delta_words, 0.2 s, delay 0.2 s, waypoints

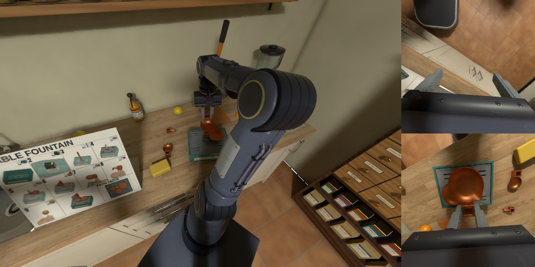R 29 420 485, 0 100 -1, -99 0 -11, 25. L -574 426 -154, 0 100 0, -59 0 -81, 110. Base. Head -54 48. Camera 639, 0 74 67, 100 0 0

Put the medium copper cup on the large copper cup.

R right 1 down 10 ccw 1 close 25 L away 1 B500500501
